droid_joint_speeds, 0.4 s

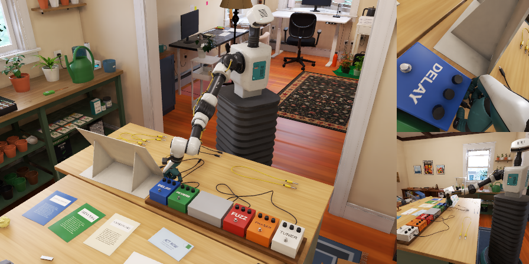R joints 38 43 37 21 -91 115, 386 -660 32, 34 23 -91, -78 -48 -41, 10, tips 18 29 107, 18 63 108, 7 44 70, -10 41 62, -22 39 57. Torso joints 430. Base. Camera 1642 -1120 1051, -80 37 -48, 42 91 0

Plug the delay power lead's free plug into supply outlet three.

[-0.08, 0.03, 0.13, 0.06, -0.06, 0.04, 0.89, -0.002, 0.002, 0.000, 0.000, 0.000, 0.000, 0.000, 0.000, 0.005, 0.000, -0.003, 0.005, 0.000, 0.000, 0.002, 0.000, 0.000, 0.000, 0.000]
